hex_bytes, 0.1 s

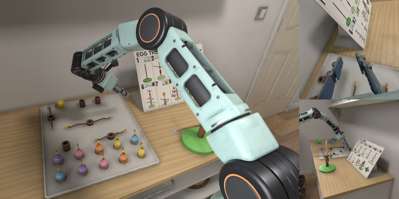R -92 535 819, 41 73 55, 80 0 -60, 45. Base. Camera 1424, 4 57 82, 100 -7 0

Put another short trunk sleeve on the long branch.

7BE72C8188A281074EAD4800800800
